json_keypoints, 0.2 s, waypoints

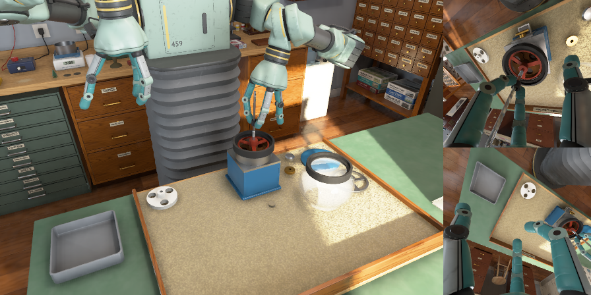R 498 -223 1137, 0 0 -100, -6 100 0, 75, tips 0 -90 144, 20 12 147, -20 12 147. L 454 71 1000, 8 -34 -94, -21 91 -35, 63, tips 0 91 144, 12 -3 148, -15 -1 151. Base. Camera 1120 -246 1393, -80 26 -55, 33 94 -3
{"right": {"points": [497.8, -223.7, 1256.5, 500.9, -270.7, 1136.4, 495.4, -175.9, 1136.6], "thumb": [0.0, -90.0, 143.9], "index": [20.0, 11.7, 146.6], "middle": [-20.0, 11.8, 146.6]}, "left": {"points": [444.5, 111.6, 1112.0, 445.1, 108.4, 985.0, 462.7, 32.7, 1014.2], "thumb": [0.0, 90.8, 143.7], "index": [11.8, -3.1, 148.3], "middle": [-15.4, -1.5, 150.6]}, "base": [0.0, 0.0, 0.000]}

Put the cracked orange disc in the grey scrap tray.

{"right": {"points": [497.8, -222.9, 1256.6, 500.9, -269.9, 1136.5, 495.4, -175.6, 1136.6], "thumb": [0.0, -90.0, 143.8], "index": [19.3, 11.7, 146.6], "middle": [-19.2, 11.8, 146.6]}, "left": {"points": [439.2, 134.5, 1093.9, 446.9, 102.2, 973.7, 460.6, 45.6, 1009.1], "index": [5.5, -1.9, 145.9], "middle": [-11.9, 0.0, 149.4]}, "base": [0.2, -0.1, 0.000]}
